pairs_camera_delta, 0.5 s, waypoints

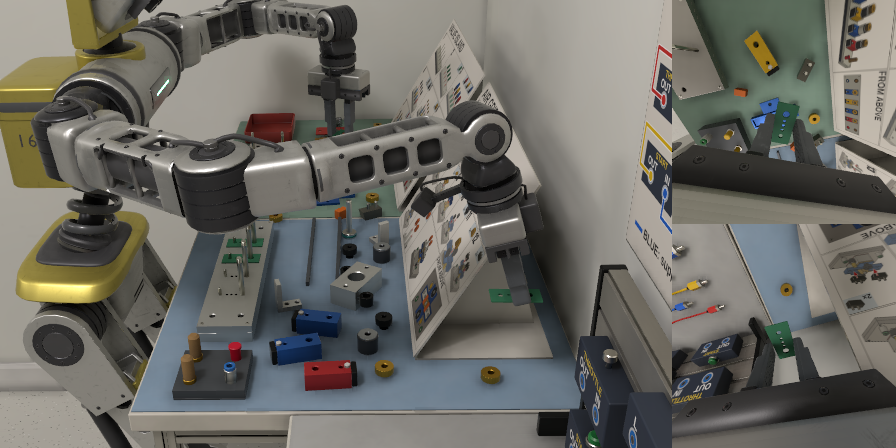R 222 76 960, 31 86 41, 10 -46 88, 27. L 9 -184 1548, 4 89 46, 89 18 -42, 27. Base. Camera 676, -3 -89 -46

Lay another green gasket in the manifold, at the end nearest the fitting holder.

R: position x=+0 y=+0 z=+0 grip=-13 | L: position x=-74 y=+91 z=-170 rotation rx=+0.9 ry=+23.9 rz=+12.8 grip=-12 | base forward=+0 left=+0 turn_left=+0.0
